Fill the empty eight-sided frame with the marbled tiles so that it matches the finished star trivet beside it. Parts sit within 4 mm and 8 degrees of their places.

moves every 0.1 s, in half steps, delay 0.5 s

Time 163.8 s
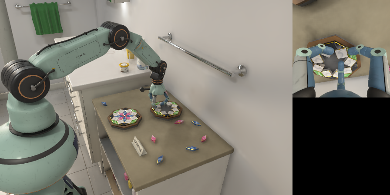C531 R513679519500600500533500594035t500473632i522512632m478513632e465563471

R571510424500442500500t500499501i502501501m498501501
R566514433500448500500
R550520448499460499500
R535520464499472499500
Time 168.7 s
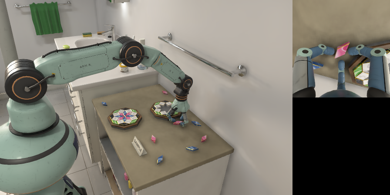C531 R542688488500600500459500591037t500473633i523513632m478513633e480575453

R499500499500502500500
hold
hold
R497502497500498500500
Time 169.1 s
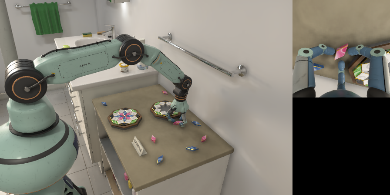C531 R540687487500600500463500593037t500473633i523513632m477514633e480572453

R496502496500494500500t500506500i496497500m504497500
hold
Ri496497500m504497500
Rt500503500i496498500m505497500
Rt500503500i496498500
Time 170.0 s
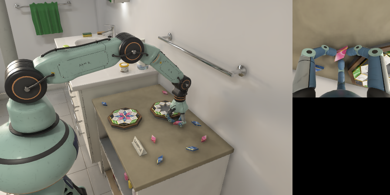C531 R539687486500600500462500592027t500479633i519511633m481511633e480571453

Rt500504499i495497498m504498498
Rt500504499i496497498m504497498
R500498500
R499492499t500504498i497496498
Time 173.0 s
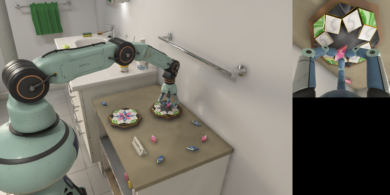C531 R529680521500600500422500562021t500479632i515510632m486509632e470580468

R503502506
R503500506t500506496i499495498m501496499
R503500506
hold
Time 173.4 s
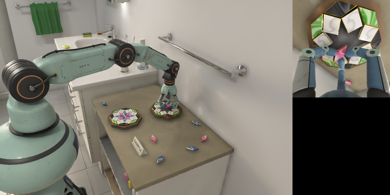C531 R529682521500600500422500563021t500479632i515510632m486509632e470582469

hold
hold
R501498501t500503499i500497499m501498499
Rt500500501i499500500m501500500
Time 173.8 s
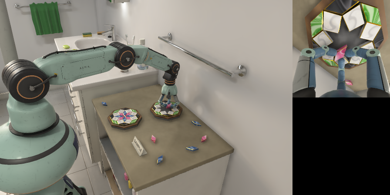C531 R530682522500600500422500563021t500479632i515510632m486509632e470585469

Rt500498500i502501500m498501500
R500498500t500496500i504502500m496502500
R500494500t500496499
R504490496t500497500i505502500m493503500
R515484484500502497500m495503500
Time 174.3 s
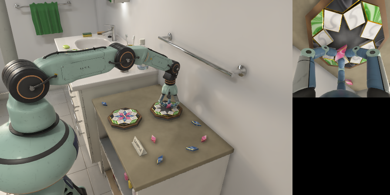C531 R530682522500600500422500563021t500479632i515510632m486509632e469586469

R529482467500506497500
R551484444503510497500
R570488426504512496500
R578494414504514496500i501500500
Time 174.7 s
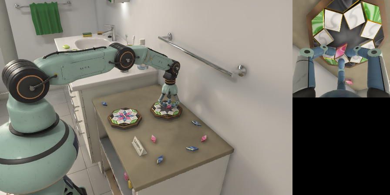C531 R530681522500600500422500562029t500475632i519512632m483510632e470585469

R582502407504516493500
R579510410504514493500
R572514414503514494500
R559520429501512496500
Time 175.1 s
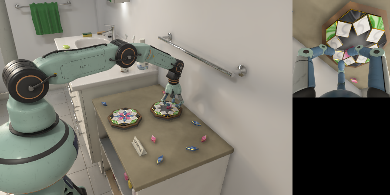C531 R539677513502600502426501567035t500474632i522513632m478513632e475580462

R543524450501508496500
R523522472
R509514490
R503506497
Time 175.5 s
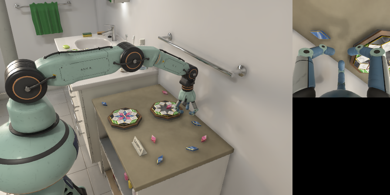C531 R556678493507600504433501575035t500474632i522513632m478513632e482585451

hold
R499502501
R499502501
hold
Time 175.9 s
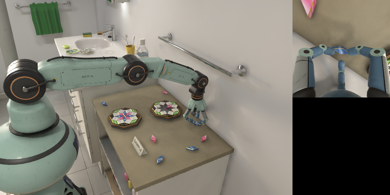C531 R564683483509599505437502578035t500474632i522513632m478513632e484593446

hold
R497508500500504500500
R497514500500508500500
R497516500
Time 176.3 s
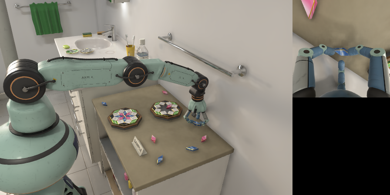C531 R564683483509599505437502578035t500474632i522513632m478513632e484593446

R500514500
R500508500
R499506499
hold
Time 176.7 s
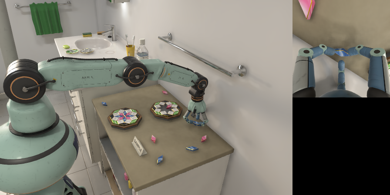C531 R564685483509599504440502580035t500474632i522513632m478513632e483594446

hold
hold
Rt500503499i497498499m503498499
R501502501t500503500i498499500m502499500
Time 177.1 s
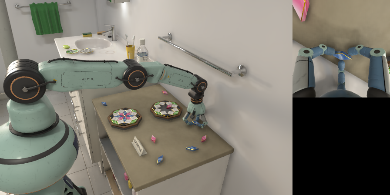C531 R564687483510599504440502580035t500474632i522513632m478513632e483596446

Rt500502499i498499499m502498499
Rt500499501i501500501m499500501
R500498500t500501500i497498499m502498499
Rt500503501i497498501m503498501
Rt500505500i496498500m504498500
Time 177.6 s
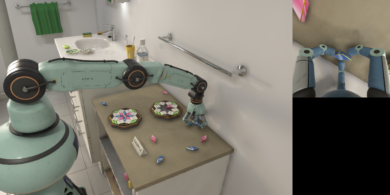C531 R564687483510599504440502580031t500476632i521512632m480512632e483597446

Rt500504500i496498501m504498501
Rt500499500i496498500m499501500
Ri496498500
Rt500501499i499499499m502498499
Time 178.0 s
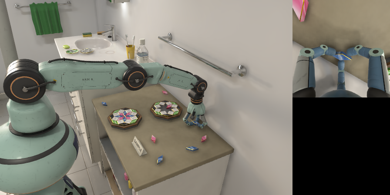C531 R564687483510599504440502580028t500477632i519511632m481511632e483597446

Rt500504498i497498497m506496497
Rt500506497i495497496m509494496
Rt500506497i494497496m508495495
R500496500
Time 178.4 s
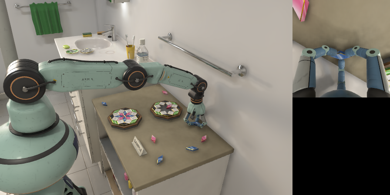C531 R564687483510599504440502580024t500478633i515509633m482511633e483597446

R499488501i494499497m509494495
R497476503
R493466507500498500500
R480462519499492501500
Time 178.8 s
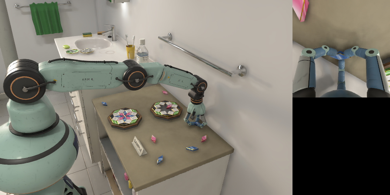C531 R564687483510599504440502580022t500479633i514507631m483511633e483597446

R462464539499484504500
R444472562497474506500
R425484583496466507500
R414494592493464507500
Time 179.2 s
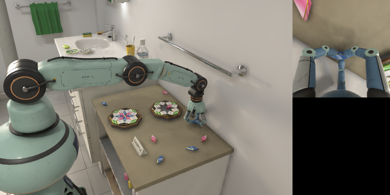C531 R563683484510599504439502580021t500480632i514507631m482511633e483589447

R411500587493464507500i495500498m509493493
R423504573496468507500
R441508557497476506500
R462510536497486503500
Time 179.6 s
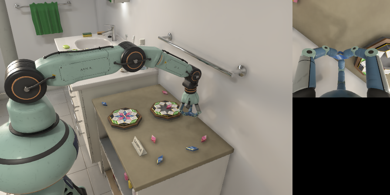C531 R551677497505600504426501567021t500480632i514507631m482511633e479578455

R481506515499492501500
R492504503
R497504500
Ri495501499
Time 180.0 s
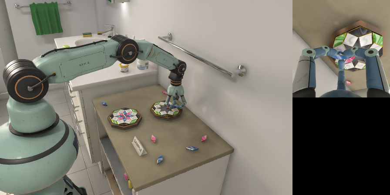C531 R534678513500600501412500548021t500480632i514507631m482511633e472576465

hold
R501500499
Ri497502499
Rt500503498i498502499m508494494
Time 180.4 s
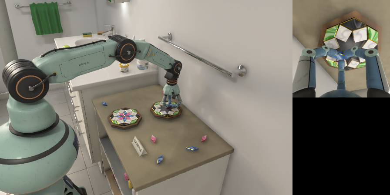C531 R531679515500600500411500545021t500480632i514507631m482511633e471577466

R499502499
R498504496
R500506494
R503508497
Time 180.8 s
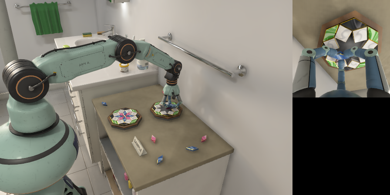C531 R531679515500600500411500545021t500480632i513507632m482511633e471577466

R500510500
R500510500
R500508500
R503506500
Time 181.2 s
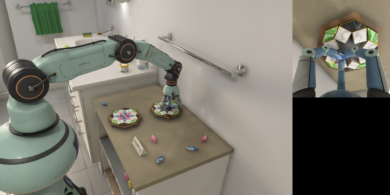C531 R531680514500600500411500545022t500480633i514508632m482511633e472576466

R504504501
R506502500500502500500
R506502500
hold
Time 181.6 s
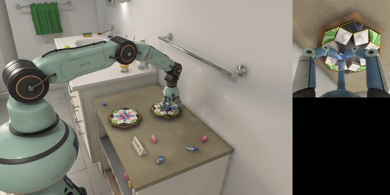C531 R531682514500600500411500545022t500480633i514508632m482511633e472578466

Rt500504498i496500498m508494494
Ri496499498m509493494
Rt500505497i495499497m510493493
R500500500t500503499i497499499m505496497
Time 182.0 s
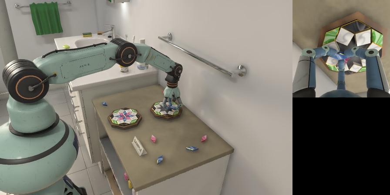C531 R532682514500600500411500545022t500480632i514509632m482511633e472580466

R500498500t500499500i499500500m501500500
Rt500498500i502501500m498501500
Rt500495500i504502500m496502500
R499496499t500497500
R499492499i505503500m499501500
R495484488500504500500t500499500i504502500m499500500
R487478470500506500500
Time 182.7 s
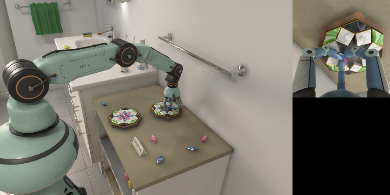C531 R532682514500600500411500545023t500479632i514509632m482511633e472580466

R477476442500508500500i502501500
R466480413500514500500
R455488395500518500500
R446496387499518501500
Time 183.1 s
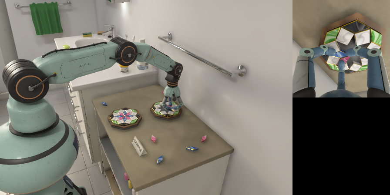C531 R532680513500600500412500547031t500476632i519512632m479513633e472576465

R443500384499518501500
R447502382499520501500
R449506384499520501500
R451512391499518501500
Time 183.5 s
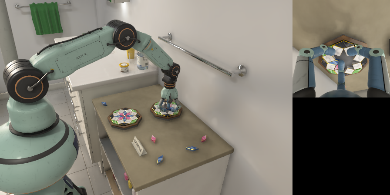C531 R525676496501600501417500555033t500475633i521512632m479512633e472555458

R457520404499516501500
R470528429499512501500
R484528456499506501500
R492520479
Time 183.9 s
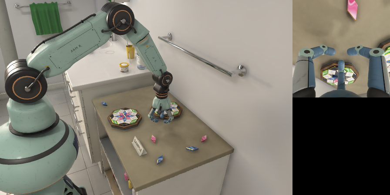C531 R513677470501600501425500567033t500475633i521512632m479512633e472541447

R497512492
R499506499
R500504500
hold
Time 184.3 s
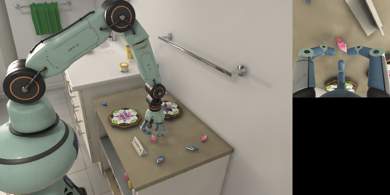C531 R507682454500600501432500573033t500475633i521513632m479512633e474539440

hold
hold
R501506501500498500500
R503512503500494500500
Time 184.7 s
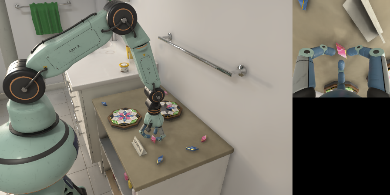C531 R506684453500600501432500573033t500475633i521513632m479512633e475541440

R501516501
R499514499
R500510497
hold
R500502500
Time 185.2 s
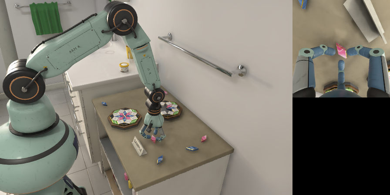C531 R506685453500600500430500572033t500475633i521513632m479512633e476542440

Rt500506500i496497500m504497500
hold
Rm504497500
Rt500503500i496498500m505498500
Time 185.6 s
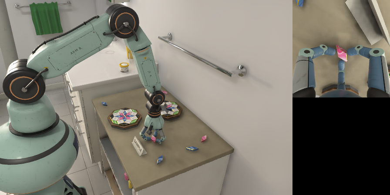C531 R506687453500600500430500571033t500475633i521513632m479512633e477544440

Rt500499500i499500500m501500500
Rt500501499i497498498m503499498
Rt500503497i494496495m506497495
Rt500505497i492496495m508496495
Rt500504497
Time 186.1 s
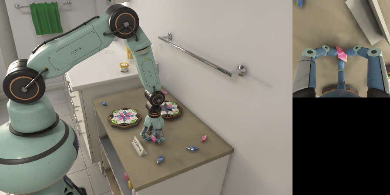C531 R506687453500600500430500571024t500481633i518510633m482510633e477544440

R500498500
R501492499m507499496
R501484499
R500474500
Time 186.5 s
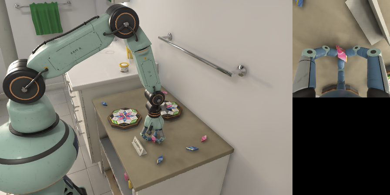C531 R506687453500600500430500571022t500481632i517509632m483508632e477544440

R500466503t500501499i495497497m505502498
R507464517499494501500
R516466533500488500500
R529474564500482500500m505502498
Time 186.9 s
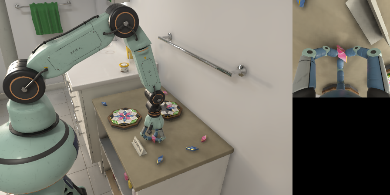C531 R507685453500600501430500571022t500481631i517510632m483507632e476542440

R540484590500476500500
R549496607500470500500
R551502614500468500500
R547504618500466500500t500502499i493496497m505500498
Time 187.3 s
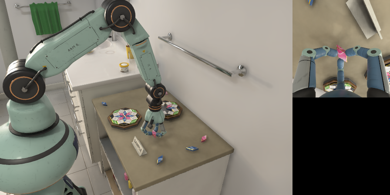C531 R508678456500600500427500568022t500481631i518510632m484508632e473537441

R543502620500466500500t500503499i493496496m506500497
R541502613501468499500i492495495m507500496
R541504601501470499500t500503498
R534508582503476500500
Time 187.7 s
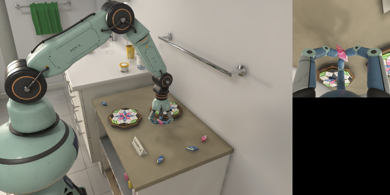C531 R518676478500600500414500551022t500481631i518510632m484508632e472545451

R526512558503484500500m507500497
R516512530501492499500
R508510512t500501499i494497497m504501499
R503506503
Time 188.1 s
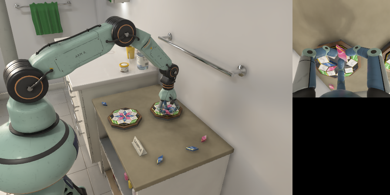C531 R527677503499600499404500528022t500481632i518510632m484509632e472562462

R501506499501500499500i493497496
hold
hold
hold
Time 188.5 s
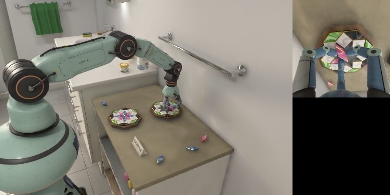C531 R531679511499600499402500521022t500481632i518509632m484509632e472573465

R503502500500504500500
R503504500500508500500
R501506499
R500506500
